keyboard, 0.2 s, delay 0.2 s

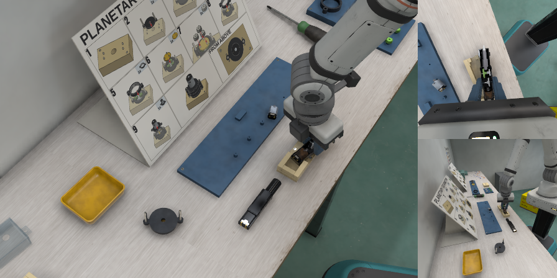R 237 921 662, 19 98 11, 62 -3 -78, 23. Base. Camera 955, 3 81 59, 100 -3 0

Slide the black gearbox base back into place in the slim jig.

> a2 r5 s1 k1 q2 j1 x3
